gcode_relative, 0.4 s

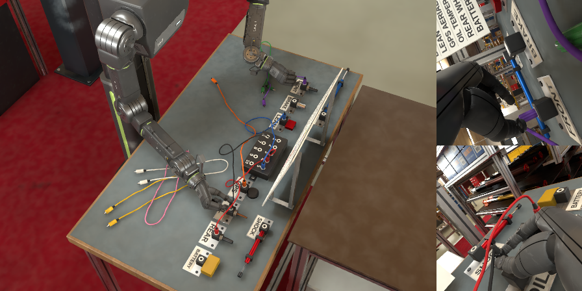R 520 -353 54, 91 27 -32, 29 -96 0, 0, tips 14 31 105, 14 51 106, 5 37 56, -9 35 49, -18 34 45. L 501 276 57, 69 60 -41, -66 75 -1, 13, tips 13 -22 105, 13 -57 105, 6 -37 62, -8 -34 55, -18 -33 50. Base. Camera 902 -1080 1381, -31 54 -78, 89 46 -3

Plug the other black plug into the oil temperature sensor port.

T1 G91 G1 X-2.7 Y0.9 Z-1.7 A0.0 B0.0 C0.0 S0.0
T1 M100 (thumb) 1.4 7.7 -3.7
T1 M100 (index) 1.3 -7.8 -3.5
T1 M100 (middle) 0.0 0.5 -1.4
T1 M100 (little) -0.4 0.5 -1.1
T2 G91 G1 X0.0 Y0.0 Z0.0 A0.0 B0.0 C0.0 S12.4
